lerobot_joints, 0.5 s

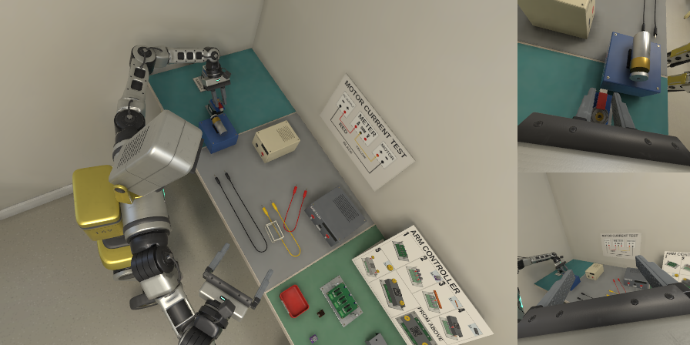R joints 34 60 55 128 -64 91 7, 262 -307 1364, 74 67 -7, 68 -73 11, 110. L joints 85 78 -98 69 -47 78 -95, 436 452 964, 15 -60 -79, -97 -24 0, 30. Torso joints 447. Base. Camera 71 -427 2164, 32 37 -87, 93 -29 22
{"right_j1.pos": 34.3, "right_j2.pos": 59.6, "right_j3.pos": 54.8, "right_j4.pos": 127.9, "right_j5.pos": -63.6, "right_j6.pos": 90.8, "right_j7.pos": 6.9, "right_grip.pos": 100, "left_j1.pos": 84.9, "left_j2.pos": 77.8, "left_j3.pos": -98.1, "left_j4.pos": 68.5, "left_j5.pos": -47.2, "left_j6.pos": 77.5, "left_j7.pos": -94.7, "left_grip.pos": 27, "t1.pos": 446.5, "forward.pos": 0.0, "left.pos": 0.0, "turn_left.pos": 0.0}

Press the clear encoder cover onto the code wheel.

{"right_j1.pos": 34.3, "right_j2.pos": 59.7, "right_j3.pos": 54.8, "right_j4.pos": 127.9, "right_j5.pos": -63.6, "right_j6.pos": 90.8, "right_j7.pos": 6.9, "right_grip.pos": 100, "left_j1.pos": 91.2, "left_j2.pos": 78.8, "left_j3.pos": -93.1, "left_j4.pos": 83.3, "left_j5.pos": -52.7, "left_j6.pos": 77.7, "left_j7.pos": -77.0, "left_grip.pos": 62, "t1.pos": 446.5, "forward.pos": 0.1, "left.pos": 0.0, "turn_left.pos": 0.0}
